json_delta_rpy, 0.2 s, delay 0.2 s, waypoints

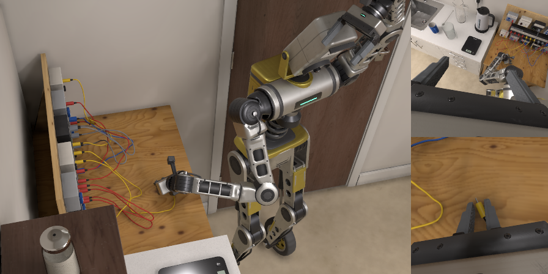R -90 -472 18, -73 -3 -68, -5 100 0, 19. L 273 -103 735, 4 -75 -67, -99 6 -12, 110. Base. Camera 1101 -1117 1646, -57 40 -71, 54 84 5

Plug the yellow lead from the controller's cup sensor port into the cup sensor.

{"right": {"position": {"x": 2.1, "y": 0.0, "z": -0.9}, "rotation": {"roll": 0.0, "pitch": -0.3, "yaw": 0.0}}, "left": {"position": {"x": 0.0, "y": -0.1, "z": -0.1}}, "base": {"forward": 0.1, "left": 0.0, "turn_left": 0.0}}
